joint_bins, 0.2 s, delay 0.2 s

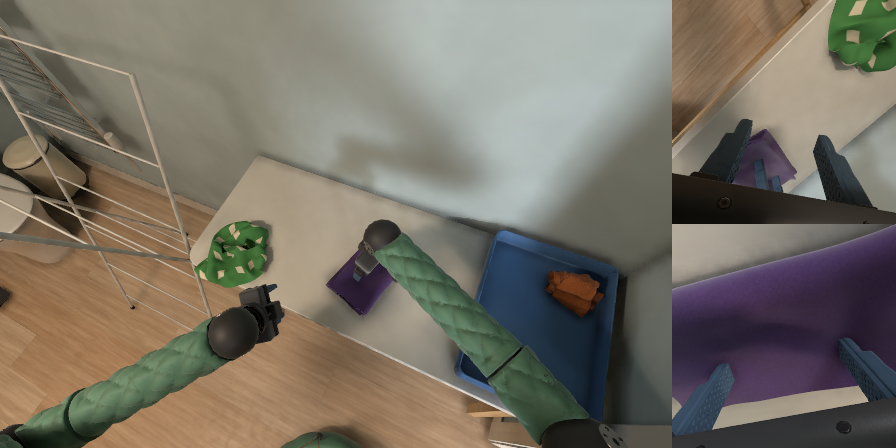R joints 45 16 -74 83 49 -75 -11, 725 105 25, 6 17 -98, -96 29 0, 100. L joints -12 35 -24 136 1 -87 -15, 497 252 147, 52 12 -85, 67 56 49, 60. Torso joints 932. Base. Camera 368 -44 953, 41 27 -87, 43 -90 -8

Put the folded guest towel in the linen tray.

125 129 131 131 122 126 146 233 125 130 125 128 121 136 127 138 128 128 128 128
